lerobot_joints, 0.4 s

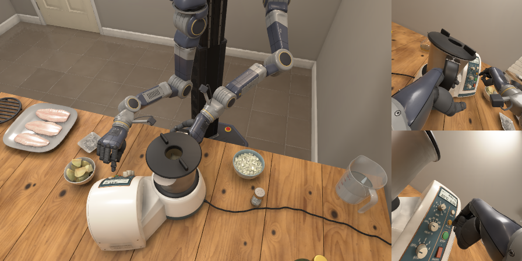R joints 82 15 -15 90 55 -35 -49, 378 -672 157, 54 -46 -71, 53 -46 71, 0, tips 21 45 80, 17 48 125, 6 43 75, -10 40 66, -22 39 60. L joints -35 61 -67 46 55 -17 72, 374 -442 176, -40 -79 -46, -89 46 0, 47, tips 15 -17 125, 21 -81 126, 4 -79 126, -13 -81 122, -29 -81 110. Torso joints 664. Camera 927 -659 926, -56 31 -77, 49 87 0
{"right_j1.pos": 82.4, "right_j2.pos": 15.3, "right_j3.pos": -14.6, "right_j4.pos": 89.8, "right_j5.pos": 55.1, "right_j6.pos": -34.6, "right_j7.pos": -49.5, "right_grip.pos": 0, "right_thumb_x.pos": 21.2, "right_thumb_y.pos": 44.7, "right_thumb_z.pos": 80.4, "right_index_x.pos": 17.1, "right_index_y.pos": 48.1, "right_index_z.pos": 124.6, "right_middle_x.pos": 6.2, "right_middle_y.pos": 43.3, "right_middle_z.pos": 74.6, "right_ring_x.pos": -10.3, "right_ring_y.pos": 40.2, "right_ring_z.pos": 66.4, "right_little_x.pos": -22.0, "right_little_y.pos": 38.6, "right_little_z.pos": 60.0, "left_j1.pos": -35.0, "left_j2.pos": 61.4, "left_j3.pos": -66.8, "left_j4.pos": 46.0, "left_j5.pos": 54.6, "left_j6.pos": -16.8, "left_j7.pos": 71.9, "left_grip.pos": 49, "left_thumb_x.pos": 15.5, "left_thumb_y.pos": -17.1, "left_thumb_z.pos": 125.2, "left_index_x.pos": 21.0, "left_index_y.pos": -80.7, "left_index_z.pos": 125.8, "left_middle_x.pos": 3.8, "left_middle_y.pos": -78.5, "left_middle_z.pos": 126.1, "left_ring_x.pos": -12.6, "left_ring_y.pos": -81.3, "left_ring_z.pos": 122.1, "left_little_x.pos": -28.5, "left_little_y.pos": -80.8, "left_little_z.pos": 109.8, "t1.pos": 664.2}

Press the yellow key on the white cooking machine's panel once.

{"right_j1.pos": 80.8, "right_j2.pos": 16.8, "right_j3.pos": -15.3, "right_j4.pos": 85.8, "right_j5.pos": 56.3, "right_j6.pos": -31.2, "right_j7.pos": -50.9, "right_grip.pos": 0, "right_thumb_x.pos": 21.7, "right_thumb_y.pos": 45.0, "right_thumb_z.pos": 80.4, "right_index_x.pos": 16.9, "right_index_y.pos": 48.5, "right_index_z.pos": 124.7, "right_middle_x.pos": 6.2, "right_middle_y.pos": 43.0, "right_middle_z.pos": 74.7, "right_ring_x.pos": -10.1, "right_ring_y.pos": 39.5, "right_ring_z.pos": 66.9, "right_little_x.pos": -22.1, "right_little_y.pos": 38.6, "right_little_z.pos": 60.2, "left_j1.pos": -35.4, "left_j2.pos": 61.6, "left_j3.pos": -66.8, "left_j4.pos": 45.5, "left_j5.pos": 54.6, "left_j6.pos": -16.8, "left_j7.pos": 71.9, "left_grip.pos": 60, "left_thumb_x.pos": 14.7, "left_thumb_y.pos": -10.2, "left_thumb_z.pos": 124.0, "left_index_x.pos": 21.0, "left_index_y.pos": -83.7, "left_index_z.pos": 125.2, "left_middle_x.pos": 3.6, "left_middle_y.pos": -83.1, "left_middle_z.pos": 125.3, "left_ring_x.pos": -12.5, "left_ring_y.pos": -83.3, "left_ring_z.pos": 121.9, "left_little_x.pos": -27.8, "left_little_y.pos": -85.0, "left_little_z.pos": 109.4, "t1.pos": 664.1}
